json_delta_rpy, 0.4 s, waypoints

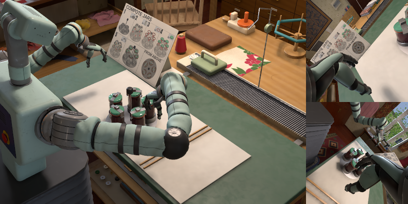R 448 -147 206, 0 1 -100, 2 100 1, 53, tips 13 6 105, 18 72 105, 4 72 105. L 508 340 175, 0 0 -100, -100 8 0, 72, tips 13 3 104, 18 -82 105, 4 -81 105. Base. Camera -345 -1130 1195, 50 62 -60, 77 -63 -1

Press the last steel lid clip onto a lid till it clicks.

{"right": {"position": {"x": 1.8, "y": -4.1, "z": 0.0}, "rotation": {"roll": -0.3, "pitch": 0.1, "yaw": -0.1}, "grip": 0.65, "thumb": {"thumb_x": 0.1, "thumb_y": -0.1, "thumb_z": 0.0}, "index": {"index_x": 0.0, "index_y": 0.4, "index_z": -0.3}}, "left": {"position": {"x": 0.2, "y": 0.6, "z": 0.0}, "thumb": {"thumb_x": 0.1, "thumb_y": -0.1, "thumb_z": 0.0}, "index": {"index_x": 0.0, "index_y": -0.2, "index_z": 0.0}, "middle": {"middle_x": -0.9, "middle_y": 0.7, "middle_z": -0.1}}, "base": {"forward": 0.4, "left": -0.5, "turn_left": 0.0}}
